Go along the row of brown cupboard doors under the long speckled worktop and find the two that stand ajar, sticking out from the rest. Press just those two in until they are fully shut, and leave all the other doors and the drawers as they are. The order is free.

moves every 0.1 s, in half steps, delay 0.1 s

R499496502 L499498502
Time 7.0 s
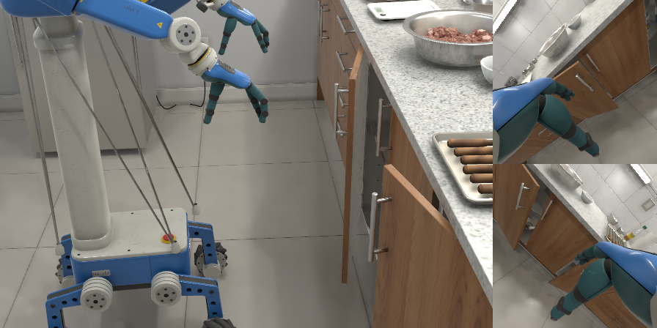C529 R486658595502600498599498510096t515488623i521606624m504606625e395568572 L491660705501600501400501491096t515512623i521394624m504394625e412645755

Le509500508
Le522500520
hold
hold
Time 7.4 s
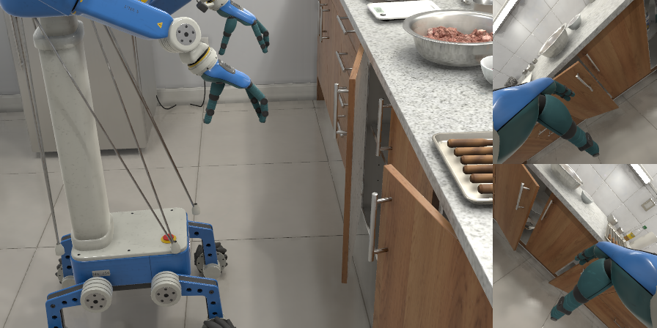C529 R486658595502600498599499510096t515488623i521606624m504606625e395568571 L491660705501600501400501491096t515512623i521394624m504394625e413645757

hold
L497496501
R497498501 B501497500
B503489498
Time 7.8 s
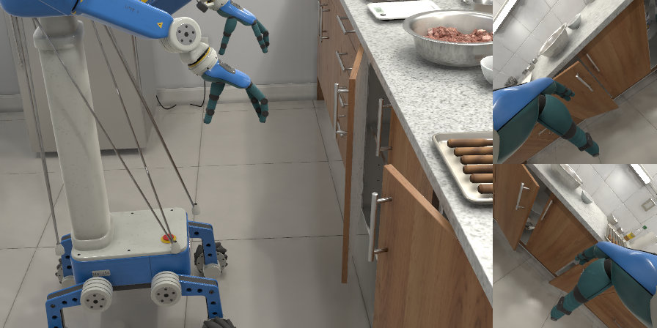C529 R487658595502600498599499510096t515488623i521606624m504606625e395568571 L491660705501600501400501491096t515512623i521394624m504394625e414645758

B507477496
B510465495
B513454494
B515446493
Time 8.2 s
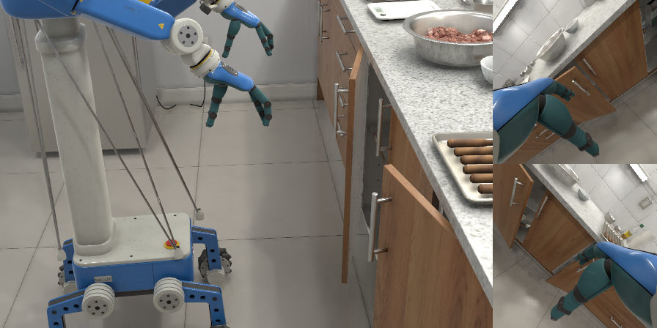C529 R489657586502600497600498509096t515488623i521606624m504606625e397568564 L495660695501600500400501492096t515512623i521394624m504394625e418645749

B517439491
B519435490
B519434490
B519435491
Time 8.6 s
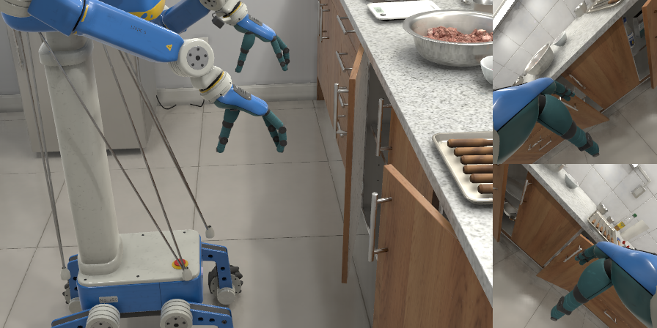C529 R496658557502600498600499507096t515488623i521606624m504606625e403568540 L504660666501600501400501495096t515512623i521394624m504394625e428645725

B518437491
B517442491
B514450492
B512458494
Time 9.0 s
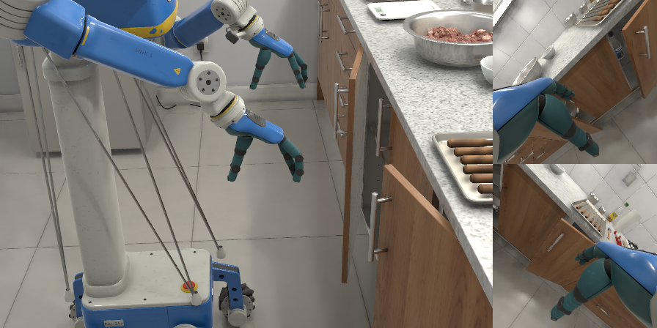C529 R502658529501600499600499504096t515488623i521606624m504606625e408568515 L513660639501600501400501497096t515512623i521394624m504394625e438645700

B509468496
B506480497
hold
hold
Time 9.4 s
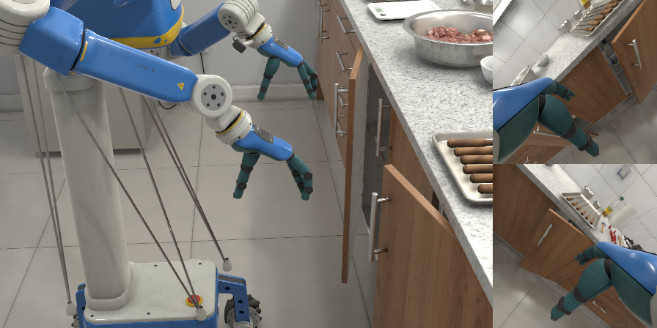C529 R504659516501600499600499503096t515488623i521606624m504606625e411568501 L517660626501600501400501498096t515512623i521394624m504394625e443645686

hold
hold
hold
hold
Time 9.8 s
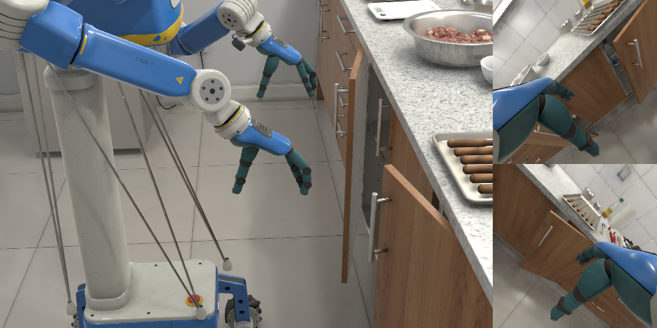C529 R504657519502600498600498503096t515488623i521606624m504606625e410568501 L516660628501600500400501498096t515512623i521394624m504394625e443645686

hold
hold
hold
hold
